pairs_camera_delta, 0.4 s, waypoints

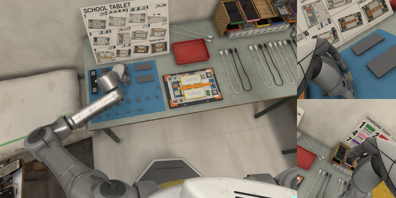R 435 -255 618, 1 36 93, -6 -93 36, 104, tips 9 -10 133, 25 112 135, 7 113 135, -11 113 131. L -113 -116 1064, 25 31 92, 1 95 -32, 14, tips 16 -29 122, 18 -72 124, 7 -47 81, -11 -43 71. Base. Camera 956, -1 -36 -93

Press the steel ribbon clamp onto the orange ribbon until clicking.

R: position x=+0 y=+0 z=+0 rotation rx=+0.1 ry=+0.0 rz=+0.0 | L: position x=+1 y=+1 z=+4 rotation rx=+0.1 ry=-0.2 rz=-0.5 grip=-1 thumb thumb_x=+0 thumb_y=-2 thumb_z=+1 index index_x=+0 index_y=+2 index_z=+0 middle middle_x=-1 middle_y=+0 middle_z=+0 ring ring_x=+0 ring_y=+0 ring_z=-1 | base forward=+0 left=+0 turn_left=+0.0
